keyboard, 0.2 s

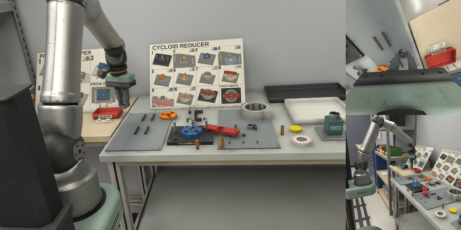R -232 418 1160, 0 100 1, -89 0 46, 21. Base. Camera 518, -4 39 92, 100 10 0

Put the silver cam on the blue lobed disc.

> d39 r7 s19 q3 x20
